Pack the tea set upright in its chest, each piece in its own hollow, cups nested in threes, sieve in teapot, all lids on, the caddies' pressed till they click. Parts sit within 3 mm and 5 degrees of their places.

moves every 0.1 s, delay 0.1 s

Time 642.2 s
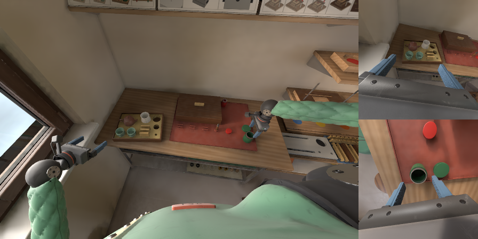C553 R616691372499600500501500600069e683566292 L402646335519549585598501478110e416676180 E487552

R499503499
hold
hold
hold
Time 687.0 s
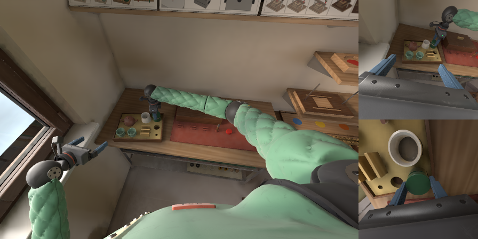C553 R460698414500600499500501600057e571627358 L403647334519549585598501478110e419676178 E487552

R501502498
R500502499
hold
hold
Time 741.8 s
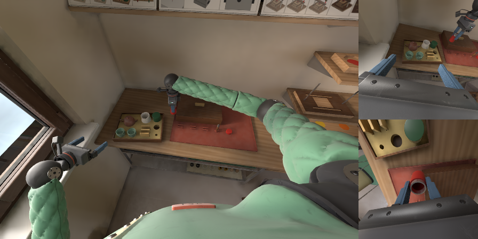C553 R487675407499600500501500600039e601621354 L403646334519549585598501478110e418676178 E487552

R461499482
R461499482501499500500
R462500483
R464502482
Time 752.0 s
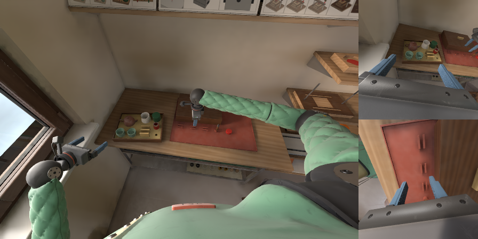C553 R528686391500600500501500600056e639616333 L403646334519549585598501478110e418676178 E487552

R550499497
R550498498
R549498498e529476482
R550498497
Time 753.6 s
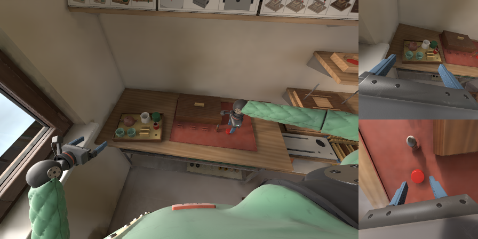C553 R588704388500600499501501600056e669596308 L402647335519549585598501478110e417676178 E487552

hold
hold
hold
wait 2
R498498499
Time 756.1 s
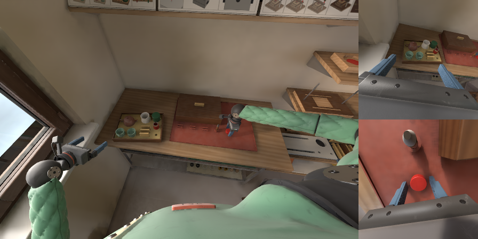C553 R588713388499600500501500600056e666600308 L402647335519549585598501478110e417676179 E487552

R499498499
hold
R499498499500500500494
hold
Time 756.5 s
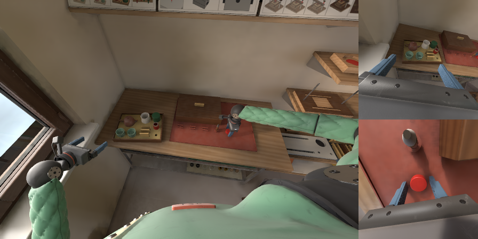C553 R588714388499600499501501600056e666600309 L402647335519549585598501478110e417676178 E487552

R499498499500500500494
R499498499500500500494
R499498499500500500494
R500498499500500500494
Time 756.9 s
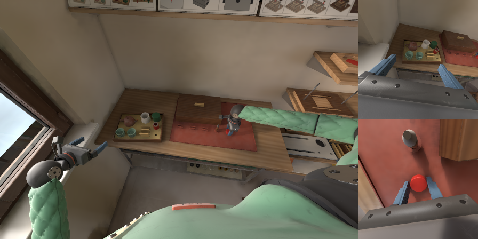C553 R588714388499600499501501600044e666600309 L402647335519549585598501478110e417676178 E487552

R500498499500500500494
hold
R499499499500500500494
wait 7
R499496499 Le497508507
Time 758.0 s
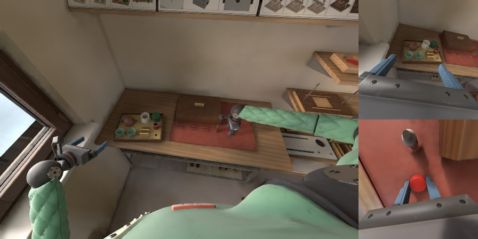C553 R588714388499600499501501600040e666600309 L402647335519549585598501478110e417676178 E487552

R499493499
R499488499
R500481500
R499475499
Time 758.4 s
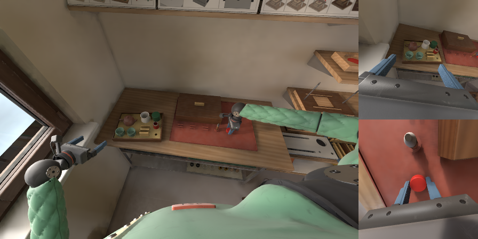C553 R587709388499600499501501600040e667598308 L402645335519549585598501478110e416676179 E487552

R499469499
R499464499
R497463499
R491463500
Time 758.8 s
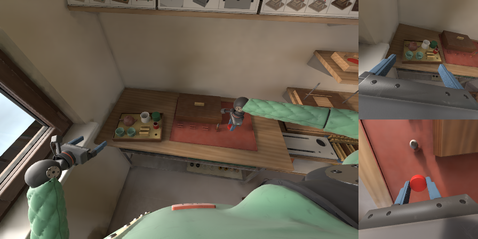C553 R587695388499600499501501600040e671591307 L402645335519549585598501478110e416676179 E487552

R482468500
R473478500
R466485501
R461493502
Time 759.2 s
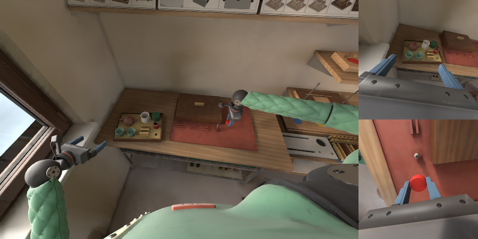C553 R579686389499600499501501600040e670591309 L402645335519549585598501478110e416676179 E487552

R461497502
R461499501
R461498500501500500500
R461499500e477518520
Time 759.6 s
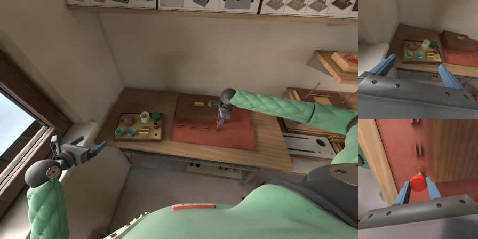C553 R564685389499600499501501600040e663599316 L402645335519549585598501478110e417676179 E487552

R463499501
R461499501
R461498501
R461499500
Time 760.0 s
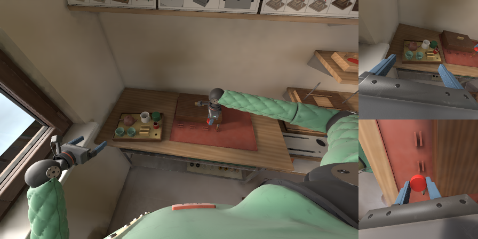C553 R546685390499600499501501600040e651608325 L402645335519549585598501478110e417676179 E487552

R462498501
R462498500
R462498500
R461499500
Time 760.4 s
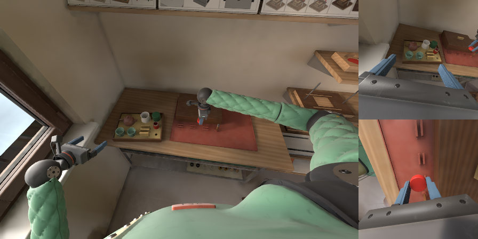C553 R531685391499600499501501600040e641614332 L402645334519549585598501478110e417676179 E487552

R461498500
R462498500
R461497501
R461498501
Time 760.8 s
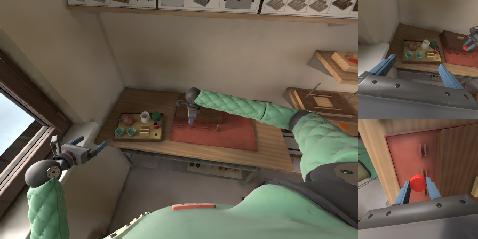C553 R516685392499600499501501600040e629620338 L403645334519549585598501478110e417676179 E487552

R462498501501500499500e465509518
R461498501
R462497501
R462499501
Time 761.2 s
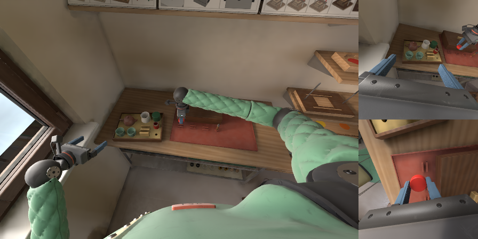C553 R500685393500600500501500600040e615624344 L403645334519549585598501478110e418676179 E487552

R463499501
R462498501
R463497501
R462498501
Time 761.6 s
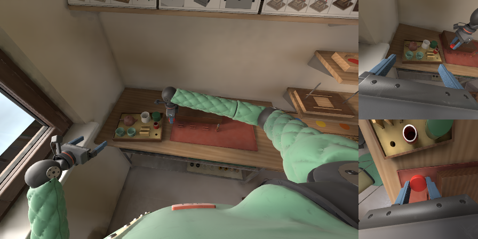C553 R485685394500600500501500600040e602627349 L403645334519549585598501478110e418676179 E487552

R463498500
R462498501
R464499502
R467503501
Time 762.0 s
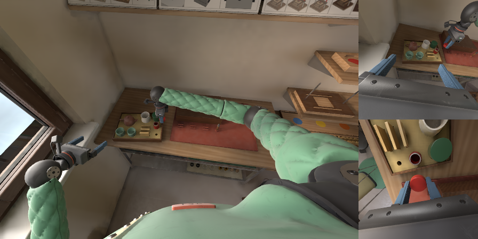C553 R471685394500600500501500600040e591629351 L403645334519549585598501478110e418676178 E487552

R474509500
R482514500
R492515500
R498511499
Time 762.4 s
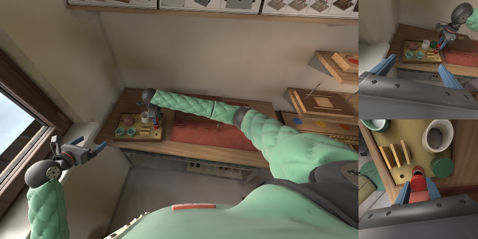C553 R461690395500600500501500600040e580632352 L403645334519549585598501478110e419676178 E487552

R500507499
hold
hold
hold
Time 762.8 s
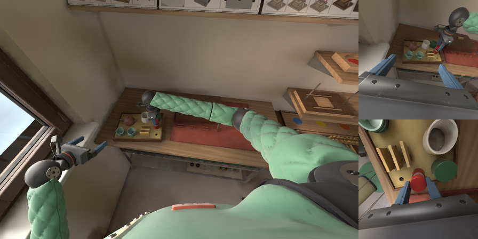C553 R461692395500600500501500600040e579632352 L403645334519549585598501478110e418676178 E487552

hold
hold
R502499499
R503499499
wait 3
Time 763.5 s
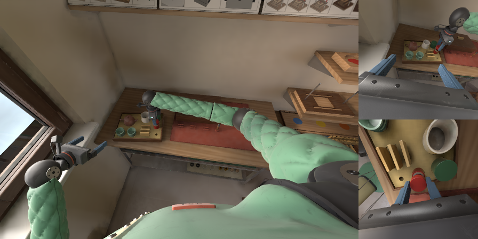C553 R461692395500600500501500600040e579632352 L403645334519549585598501478110e418676178 E487552

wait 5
R501500500
R501502500499500501500
R500504500
R500504500
R500503499
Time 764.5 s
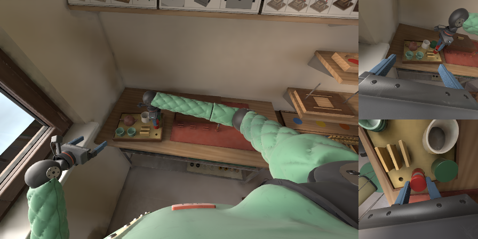C553 R461694395499600499501501600040e579633351 L403645334519549585598501478110e418676178 E487552

R501503499e497498502
R501502499
R501501499
hold
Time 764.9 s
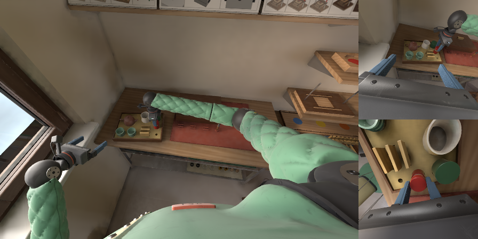C553 R461696395499600499501501600040e579633352 L403645334519549585598501478110e418676178 E487552

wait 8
R501499500
hold
R501500500
R501501500
R501501499
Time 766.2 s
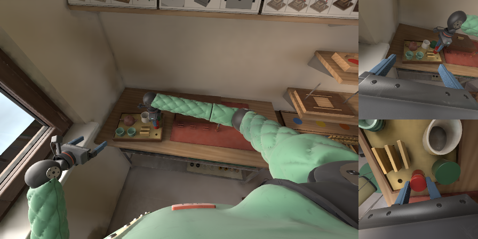C553 R461696395499600499501501600040e579633352 L403645334519549585598501478110e418676178 E487552

R501501499
hold
R501498499
hold
